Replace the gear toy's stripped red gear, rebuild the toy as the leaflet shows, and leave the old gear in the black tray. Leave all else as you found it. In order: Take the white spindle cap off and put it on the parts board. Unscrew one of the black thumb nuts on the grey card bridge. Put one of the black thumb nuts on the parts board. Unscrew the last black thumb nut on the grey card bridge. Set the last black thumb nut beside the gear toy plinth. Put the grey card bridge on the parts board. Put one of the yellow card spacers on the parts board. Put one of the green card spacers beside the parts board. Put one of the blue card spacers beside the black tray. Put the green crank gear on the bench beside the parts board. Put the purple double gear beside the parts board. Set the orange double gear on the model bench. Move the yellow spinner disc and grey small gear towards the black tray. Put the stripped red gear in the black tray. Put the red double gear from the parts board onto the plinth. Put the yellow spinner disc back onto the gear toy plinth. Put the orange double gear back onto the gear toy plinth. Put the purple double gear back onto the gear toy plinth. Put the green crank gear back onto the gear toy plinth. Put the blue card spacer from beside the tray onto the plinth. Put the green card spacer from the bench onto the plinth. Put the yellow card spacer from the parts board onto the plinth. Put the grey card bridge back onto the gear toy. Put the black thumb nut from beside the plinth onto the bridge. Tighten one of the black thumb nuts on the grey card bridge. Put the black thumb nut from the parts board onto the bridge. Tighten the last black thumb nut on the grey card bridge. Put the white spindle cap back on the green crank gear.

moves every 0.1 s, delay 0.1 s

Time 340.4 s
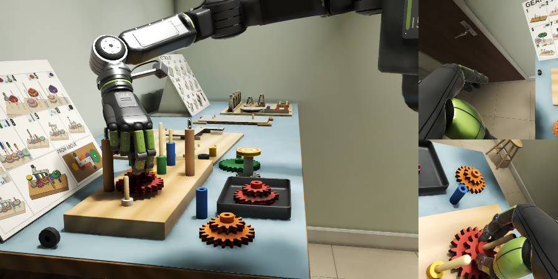C512 R467553441500600500547500412014t516534623i524564625m506562624r490543556l478542551e510482502 L508458396500600499594500535096t515512623i521394624m504394625r487393622l472396602e551443339

hold
Rt501510496
Rt500504499i499497499m500497499
Rt500499500i500501500m500501500
Rt500497500i500503500m500503500
Rt500496500i500505500m500505500
Rt499491500i500508500m500508500r500498504l501498502
Rt499491501i500509501m500507501r500499503l500499503
Rt499491501i500508501r500498507l501498505
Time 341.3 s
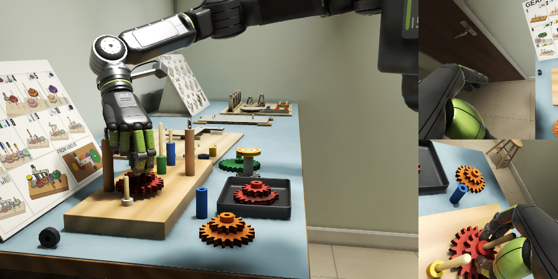C512 R467553441500600500547500412028t516527623i524571625m506569624r490542558l478541552e510481502 L507459396500600499594500535096t515512623i521394624m504394625r487393622l472396602e551443339

Rr500500504l500499504
Rt500499500r500500504l500500502
R502498499i500501500m501501500r500500502l500500502
R501492499t500501500r500500502
R500483499i500497500
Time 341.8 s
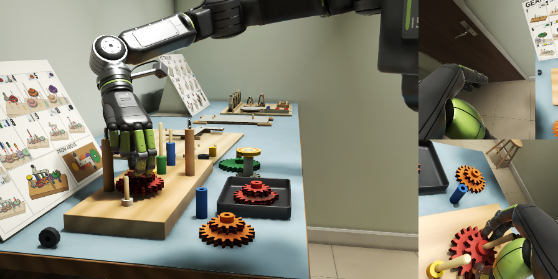C512 R467553441500600500547500412038t515521624i524577625m506571625r490541564l478540557e510481502 L508458396500600499594500535096t515512623i521394624m504394625r487393622l472396602e551443339

R502475499i500495500r500499501l501500501
R504469499r500499501
R502464499l500500501
R502463499500501500500r500500501e500483503
R509467507500508500500
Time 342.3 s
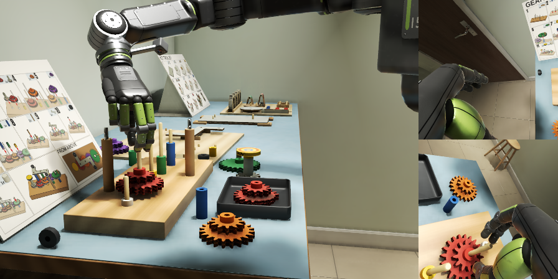C512 R467537441499600499547500412035t515522624i524572625m507572625r490540565l478539559e511474506 L508458396500600499594500535096t515512623i521394624m504394625r487393622l472396602e551443339

R520472516500517500500
R532481525500520499500
R539487530500518499500
R541493533500516500500
R542498533500514500500
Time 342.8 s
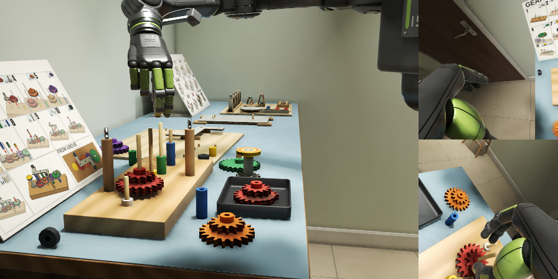C512 R479526451500600500521500402035t515522624i524572625m507572625r490541566l478539559e524470525 L508458396500600499594500535096t515512623i521394624m504394625r487393622l472396602e551443339

R542501533500513499500
R541502532500513499500
R541504532500513500500
R541507531500513500500e558504523
R540513530500514499500e560505517 Le499502503
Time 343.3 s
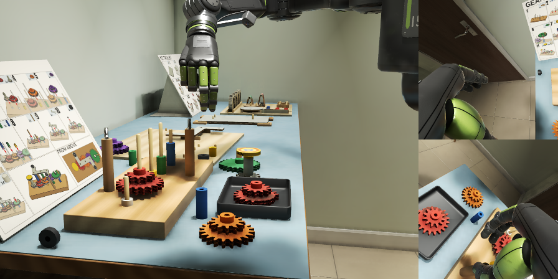C512 R501527469499600500495500400035t515522624i524572625m507572625r490541566l478539559e553470545 L507459396500600499594500535096t515512623i521394624m504394625r487393622l472396602e551443339

R538519528500515499500e559503511
R532526523500515500500
R526535519500515500500
R516533512500512500500
R507527505500508500500
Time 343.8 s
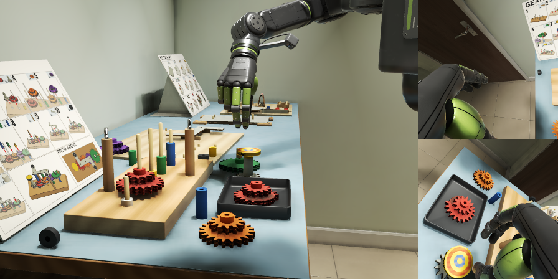C512 R520540483499600500467499406035t515522624i524572625m507572625r490541566l478539559e582470551 L508458396500600499594500535096t515512623i521394624m504394625r487393622l472396602e551444339

R502516502
hold
hold
hold
R502506497t500496500i500504500m499504500
